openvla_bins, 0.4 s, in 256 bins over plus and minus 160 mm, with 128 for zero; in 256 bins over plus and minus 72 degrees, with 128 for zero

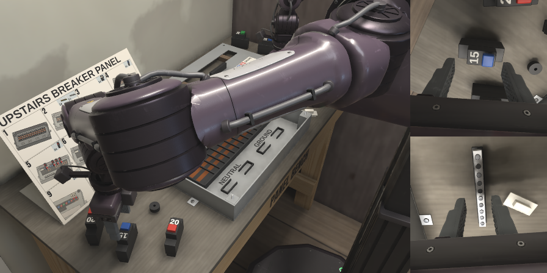R 258 -204 1286, 1 76 65, 55 -55 63, 32. L -183 182 778, 1 76 65, 13 -65 75, 60. Base. Camera 1572, -1 -76 -65

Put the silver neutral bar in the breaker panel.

130 130 131 127 129 128 74 128 128 128 128 128 128 139 128 128 128
